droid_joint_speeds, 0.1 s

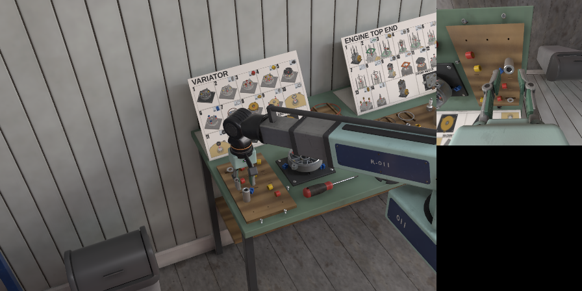R joints 59 78 84 84 0 -78 30, 363 -530 78, 0 0 -100, 100 0 0, 35. Torso joints 673. Base. Camera 714 546 1120, -20 -76 -62, -94 33 -11

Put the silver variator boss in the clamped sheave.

[0.00, -0.11, 0.008, 0.008, 0.00, 0.11, 0.00, 0.64, 0.000, 0.000, 0.000, 0.00]
